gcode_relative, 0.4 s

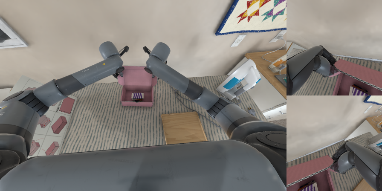R 570 -117 1076, -6 34 -94, 56 -77 -31, 0, tips 17 36 123, 24 53 125, 6 50 124, -13 46 121. L 594 105 1077, -13 -32 -94, -71 -63 32, 0, tips 17 -39 124, 24 -56 125, 6 -53 124, -13 -48 121. Base. Head -5 59. Camera 118 -6 1592, 51 -4 -86, -8 -100 0

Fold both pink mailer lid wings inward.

T1 G91 G1 X-26.0 Y9.4 Z-6.4 A6.6 B-10.1 C-16.5 S0.2
T1 M100 (index) -0.8 -1.3 0.5
T1 M100 (ring) 0.2 1.7 -0.1
T2 G91 G1 X-27.3 Y-4.6 Z-5.2 A-8.5 B-7.9 C16.4 S0.0
